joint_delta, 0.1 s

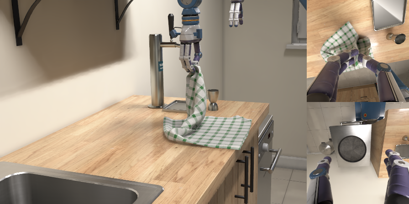R joints 164 1 84 -1 -79 -90, 532 -234 1225, 0 0 -100, 0 100 0, 126, tips 0 -75 146, 12 74 147, -12 74 147. L joints 153 15 88 -15 -65 73, 560 318 1106, -1 0 -100, -28 -96 0, 0, tips 0 7 144, 12 -6 147, -12 -11 146. Torso joints 729. Camera 76 1709 1340, 40 -88 -23, -91 -41 -4

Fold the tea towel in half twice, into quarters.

R500500500500499500500 L454494418514472479500t500491496i500511495m500507497
